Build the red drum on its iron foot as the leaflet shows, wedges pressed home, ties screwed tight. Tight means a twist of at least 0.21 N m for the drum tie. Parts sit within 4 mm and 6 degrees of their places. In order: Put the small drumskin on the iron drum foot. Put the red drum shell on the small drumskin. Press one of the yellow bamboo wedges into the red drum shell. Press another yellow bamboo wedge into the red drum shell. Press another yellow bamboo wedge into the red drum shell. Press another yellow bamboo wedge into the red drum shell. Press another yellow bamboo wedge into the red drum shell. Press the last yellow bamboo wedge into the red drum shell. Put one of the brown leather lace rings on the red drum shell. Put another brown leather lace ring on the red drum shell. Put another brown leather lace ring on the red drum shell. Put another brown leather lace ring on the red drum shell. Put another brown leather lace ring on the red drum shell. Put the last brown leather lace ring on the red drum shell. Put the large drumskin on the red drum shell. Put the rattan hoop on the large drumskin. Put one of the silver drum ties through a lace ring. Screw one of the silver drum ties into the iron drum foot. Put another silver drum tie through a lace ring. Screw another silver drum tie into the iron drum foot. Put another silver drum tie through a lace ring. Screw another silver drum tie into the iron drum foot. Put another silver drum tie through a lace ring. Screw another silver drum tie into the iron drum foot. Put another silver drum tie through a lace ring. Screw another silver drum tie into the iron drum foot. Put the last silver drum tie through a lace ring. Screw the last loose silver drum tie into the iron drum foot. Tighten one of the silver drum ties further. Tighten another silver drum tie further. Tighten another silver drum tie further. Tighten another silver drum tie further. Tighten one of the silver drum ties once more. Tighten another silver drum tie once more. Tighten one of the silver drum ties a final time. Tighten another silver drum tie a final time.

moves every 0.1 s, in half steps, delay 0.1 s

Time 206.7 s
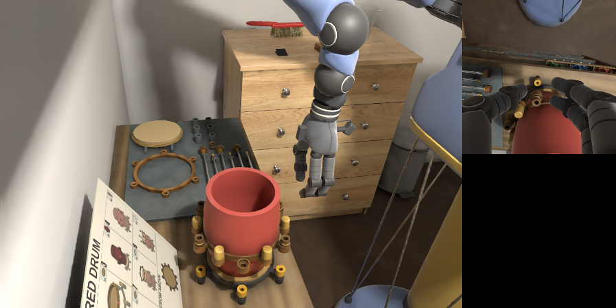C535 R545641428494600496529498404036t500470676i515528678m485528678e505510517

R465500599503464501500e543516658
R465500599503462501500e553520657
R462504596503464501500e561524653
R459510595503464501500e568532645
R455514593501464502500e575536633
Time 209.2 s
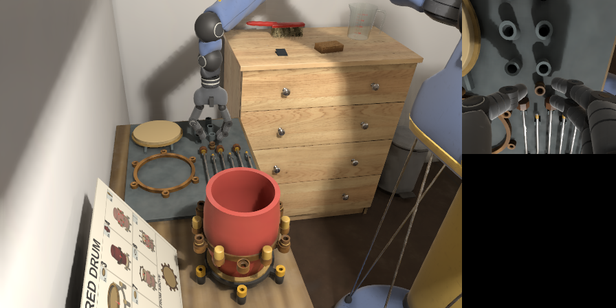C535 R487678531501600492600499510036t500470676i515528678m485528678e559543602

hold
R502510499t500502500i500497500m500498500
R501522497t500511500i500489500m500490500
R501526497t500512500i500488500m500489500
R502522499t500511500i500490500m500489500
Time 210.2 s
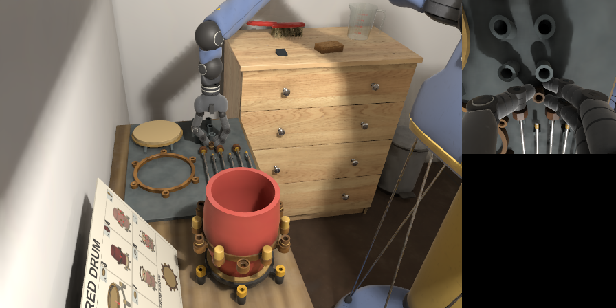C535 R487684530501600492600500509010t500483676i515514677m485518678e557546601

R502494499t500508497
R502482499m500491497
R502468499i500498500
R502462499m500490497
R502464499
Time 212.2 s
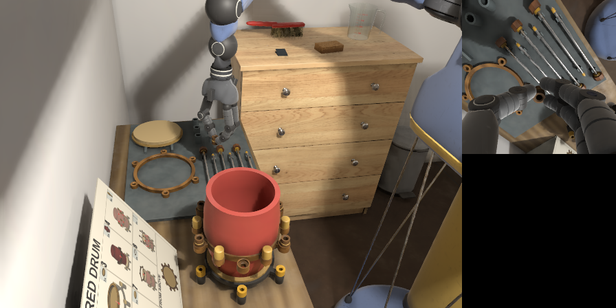C535 R494649485495600493576500435007t500484676i515510676m485518678e539532585

R517438406499548498500
R518440403499548498500e446448424
R518442403499548498500t500504499e448430416
R518440403500546500500e454420409
R517442406499546498500i500501501e461422406
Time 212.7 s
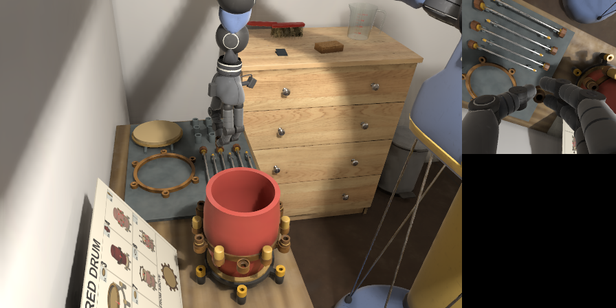C535 R498634460493600496541499409007t500484676i515510676m485518678e525516563

R517444406499548498500m500494498e463438406
R517448406499548498500t500503499e469438404
R517458406500548500500i500501500m500495498e472436397
R516464404500548500500t500502499e473452399
R515472402500548500500i500501500e470476403
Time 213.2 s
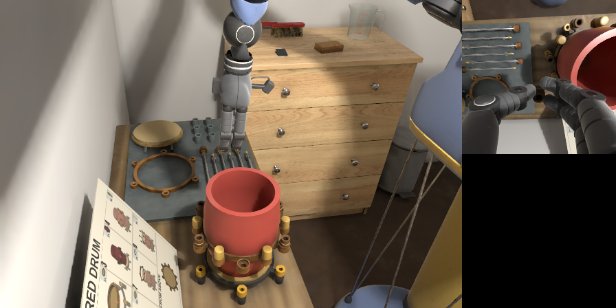C535 R501622434493600500497500400008t500484677i515511677m485518678e515498535

R516480404499546498500e472490406
R517488406497548499500t500504499e482476399
R517492406498548501500t500505498i500499500m500494498e489464395
R516494404500546500500e487480396
R518498403500546500500e483504401
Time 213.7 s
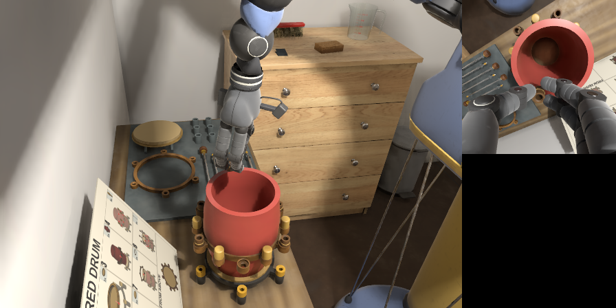C535 R505619409494600503455500411008t500484676i515511677m485517678e510490505

R516498404498548501500e484514407
R514498405498548501500t500504499e488516410
R514502405498548501500e489522409
R517510406500546500500e489530409
R516530409500544500500e489540409
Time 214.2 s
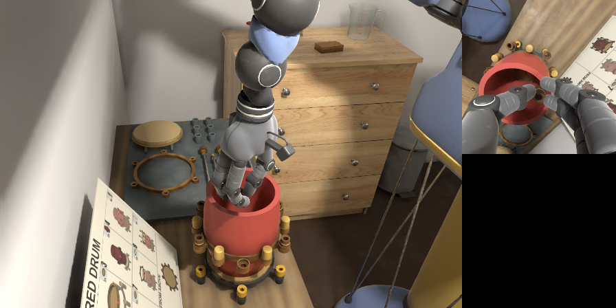C535 R509620384497600506420501439008t500484677i515511677m485517678e507495479

R514554417498540501500t500503498i500501500m500495498
R510580445499528503500t500503499
R506598477499514503500t500502499
R504598503t500504499i500499500m500494498e476588492
R504588516t500505498m500493498e479574511
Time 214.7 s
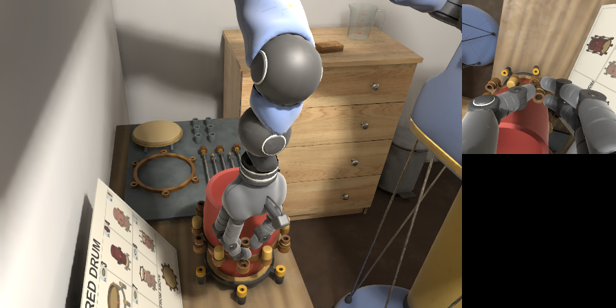C535 R510642372498600507409501459008t500483677i515511677m485517678e503513464

R503562523
R504538525
R504516516m500494498
hold
Rt500504499
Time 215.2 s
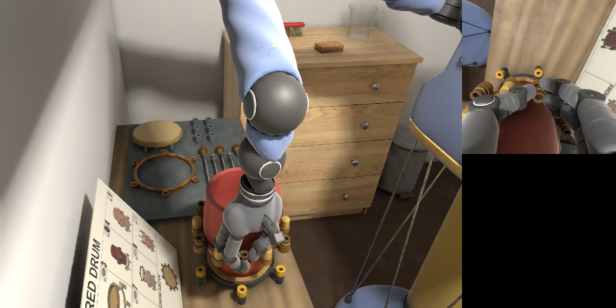C535 R511652376497600506409500458007t500484676i515510677m485518678e501520467

hold
Rt500503499i500501500
R500504500
R501510502499500498500m500495498
R503514501t500503499
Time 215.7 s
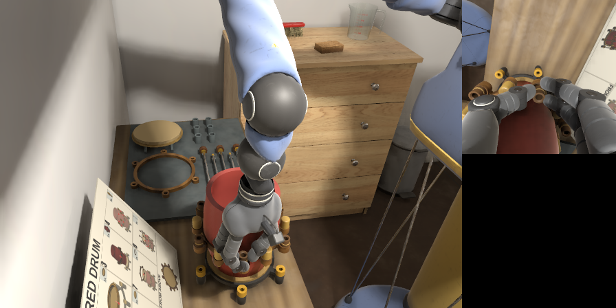C535 R510653377498600506409501458008t500484677i515511677m485518678e500521468

R503512501
R502506499m500495498
Rt500504498m500494498
hold
Ri500499500
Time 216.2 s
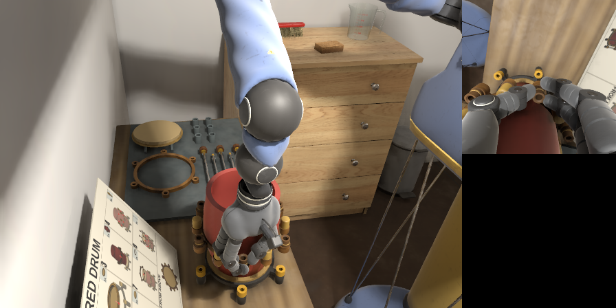C535 R510655377498600506409501458008t500484676i515511677m485517678e500522468

Rt500503499m500495499
Rt500501500i500499500m500498500
Rt500499500i500501500m500501500
Rt500498500i500503500m500502500
Rt500497500i500505500m500503499
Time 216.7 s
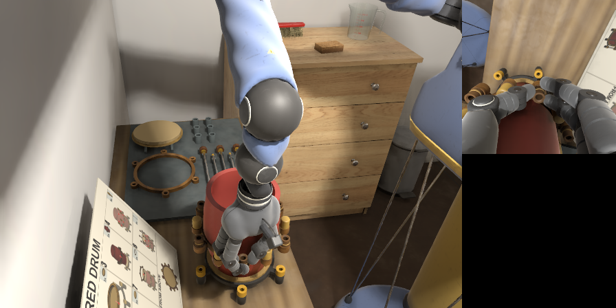C535 R510655377498600506409501458010t500482677i515511677m485519678e500522468

Rt500496500i500506500m500504500
Rt500488500i500515501m500512500
Rt500489500i500514501m500509500
Ri500511501m500506500
hold
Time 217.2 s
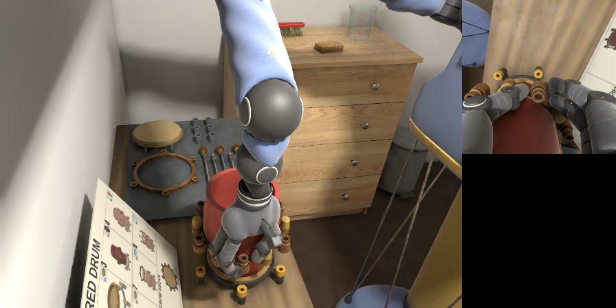C535 R510655377498600506409501458036t500470677i515527678m485529678e500522468

R503494496
R503474492
R501450488i500501500e506470499
R492426484e509456500
R483412484e513446503
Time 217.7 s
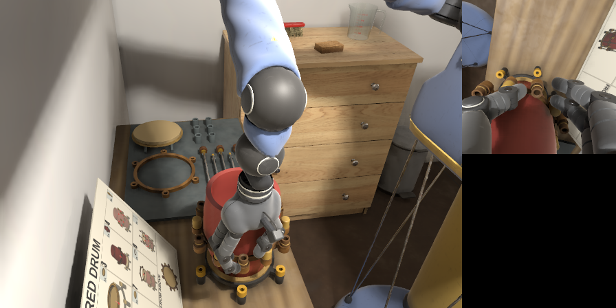C535 R509645375498600506409501458037t500469677i515529678m485529678e501516468

R473402487e514442506
R468402494500496500500e515442512
R458412519500486500500e513446534
R453430549500474500500e513446556
R454454573500466500500e521432568
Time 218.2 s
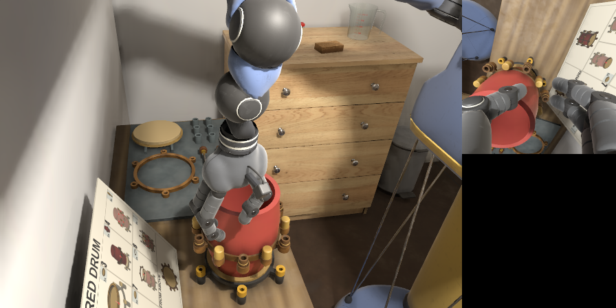C535 R499622378497600505414500449038t500469677i515530678m485529678e505500476

R455474588500462500500e520442575
R458488593500458500500e512468590
R459494595500458500500e508488595
R460498597500458500500
R460498597500458500500e506512600
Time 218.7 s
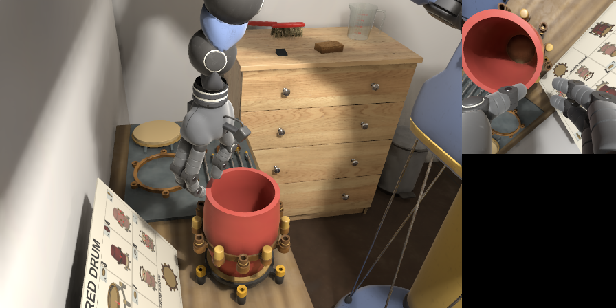C535 R487619404495600502440499420038t500469677i515530678m485529678e510490500

R462500596500458500500e508516599
R462504596500460500500e513510592
R463508595500460500500e517506586
R465512594499458498500e520510582
R464518597502458499500e520514578
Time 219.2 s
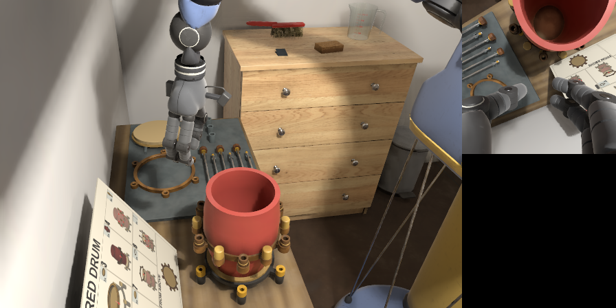C535 R476621430496600499475498403038t500469677i515530678m485529678e514492525

R466526596500460500500
R469530592500462500500e512544581
R469534592500462500500e509566583
R469538592502462499500e511560575
R470540592502462499500e516542562
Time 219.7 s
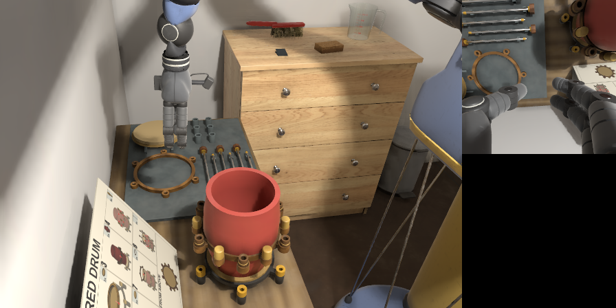C535 R467631456497600497511497401038t500469677i515530678m485529678e519503547

R470538592500462500500e518546562
R470536592500460500500e519554564
R471538593501462502500
R470538592501462502500
R470538592502462499500e516548544
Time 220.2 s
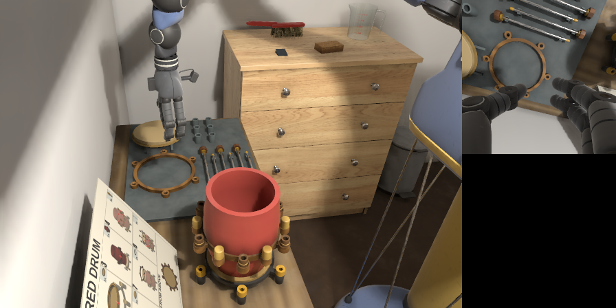C535 R458642482499600495546496411038t500469677i515530678m485529678e525514562

R470538592502462499500e514550540
R470540592501462502500e516538535
R470538590501460502500e516544535
R470538592503460501500e513544529
R470538592503462501500e507536519
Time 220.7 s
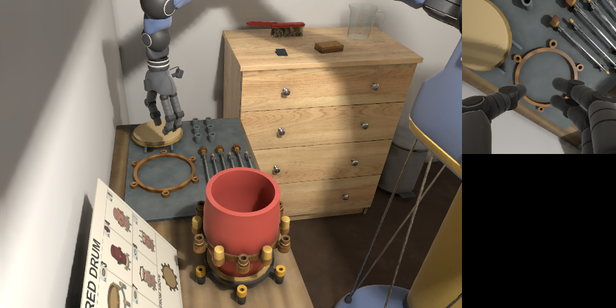C535 R450653507501600496575496434038t500469677i515530678m485529678e529525572

R470538590503462501500e507542519
R470536590503462501500e506540515
R470538592503462501500e502530508
R470536592501462502500e498542505
R471536589501462502500
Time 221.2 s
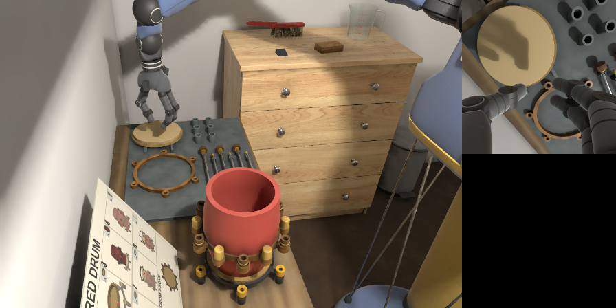C535 R441664533503600497593496464038t500469677i515530678m485529678e531534576

R474538585503464501500
R482538557503476501500e487532488
R491534527501488502500e492542493
R499520507e496532497
Re497516499
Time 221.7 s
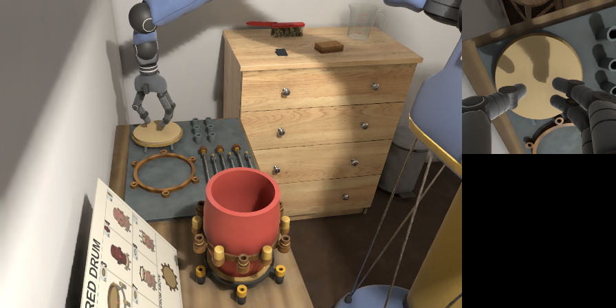C535 R437674546503600498598496483038t500469677i515530678m485529678e530542576

hold
hold
hold
hold
R501494497
hold
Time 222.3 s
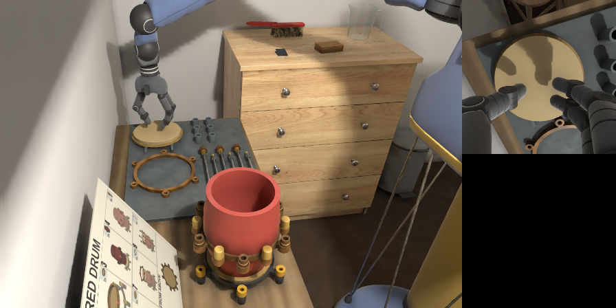C535 R437674546503600498598497483038t500469677i515530678m485529678e530542577

R501494497
hold
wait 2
Rt500495501i500505501m500505501
Rt500472504i500527503m500527503
Rt500443498i500548500m500548500
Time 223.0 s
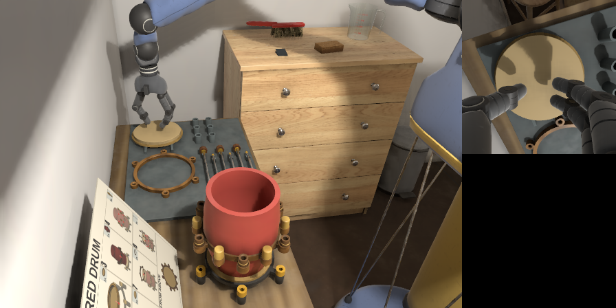C535 R437674546503600498598497483043t500466677i515532679m485532679e530541577

Rt500428484i500573486m500573486
Rt500444480i500554485m500558484
Rt500466482i500538484m500540483
Rt500485490i500520488m500520488
Rt500493495m500510493
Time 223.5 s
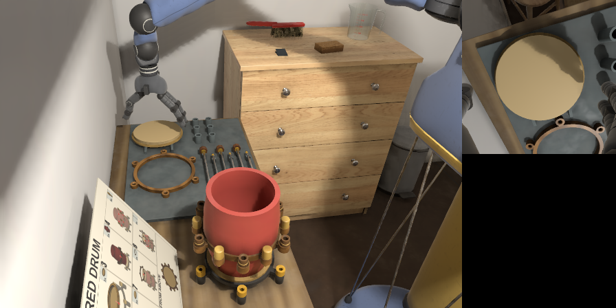C535 R437674546503600498598497482152t500387662i515610666m485612665e530541577

hold
Rt500498498
R504504498t500502502i500498501m500497502
R504522500m500497502
R503534501
